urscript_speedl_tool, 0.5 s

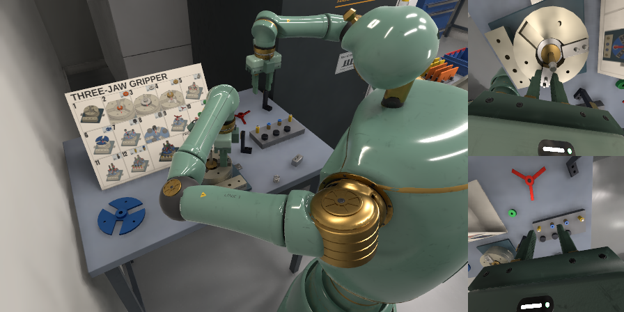R 98 512 932, 0 100 0, 89 0 45, 43. L -31 606 660, 0 100 -1, 1 1 100, 19. Base. Camera 685, 0 67 75, 100 0 0

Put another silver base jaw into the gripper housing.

speedl(in_tool([0.000, 0.000, 0.000, 0.00, 0.00, 0.00]), a=5) # right
rq_move(156) # right
speedl(in_tool([-0.002, 0.000, 0.006, 0.00, 0.00, 0.00]), a=5) # left
rq_move(180) # left
set_base([0.000, 0.000, 0.000])
